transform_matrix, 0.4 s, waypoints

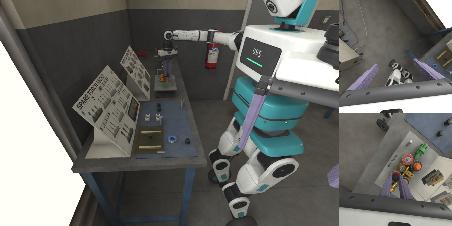R 404 -552 114, 0 0 -100, 93 38 0, 22. L 306 378 322, 0 0 -100, 76 -65 0, 128. Base. Camera 532 523 542, -11 -80 -59, -99 13 1
right matrix: -0.379 0.926 0.003 0.404 0.926 0.379 0.000 -0.552 -0.001 0.003 -1.000 0.114; gripper: 0.022
left matrix: 0.652 0.758 0.002 0.306 0.758 -0.652 0.001 0.378 0.002 0.000 -1.000 0.322; gripper: 0.128
base: 0.000 0.000 0.000

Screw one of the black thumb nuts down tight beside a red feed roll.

right matrix: 0.442 0.897 0.002 0.403 0.897 -0.442 -0.002 -0.553 -0.001 0.003 -1.000 0.113; gripper: 0.017
left matrix: 0.653 0.757 0.002 0.306 0.757 -0.653 0.002 0.378 0.003 0.000 -1.000 0.323
